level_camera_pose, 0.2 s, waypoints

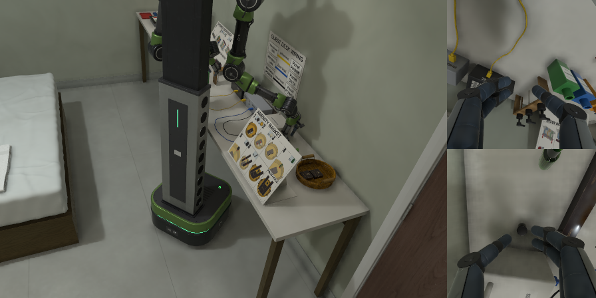R 480 1157 1634, 0 100 0, -79 0 -62, 31, tips 0 -25 145, 12 24 146, -12 24 146. L 16 1035 2128, 30 91 30, -77 4 64, 34, tips 0 26 145, 12 -25 146, -12 -25 147. Base. Camera 1208, 5 62 78, 100 -8 0
R620789658500600500421500438031t500500500i500500500m500500500 L504759782530591530423504564034t500500500i500500500m500500500 B500500500

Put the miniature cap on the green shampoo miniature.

R620796659500600500421500438031 Lt500501500
